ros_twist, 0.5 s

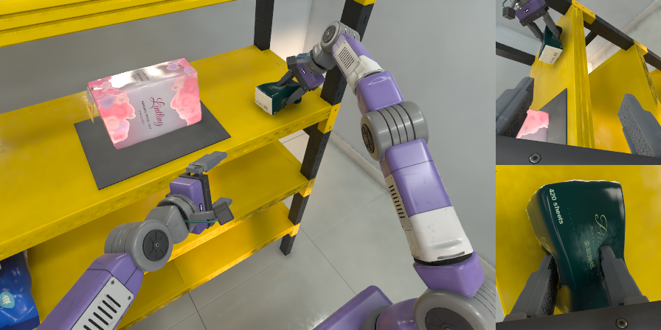R 680 -311 1187, 44 26 -86, 89 0 46, 48. L 446 44 1241, 45 -82 -35, -43 15 -89, 94. Camera 116 208 1709, 54 -37 -75, -53 -84 4

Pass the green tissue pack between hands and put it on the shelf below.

right_twist: {linear: {x: 0.001, y: -0.001, z: -0.001}, angular: {x: 0.00, y: -0.01, z: 0.00}}
right_gripper: {position: 0.052}
left_twist: {linear: {x: 0.000, y: 0.000, z: 0.000}, angular: {x: 0.00, y: 0.00, z: 0.00}}
left_gripper: {position: 0.094}
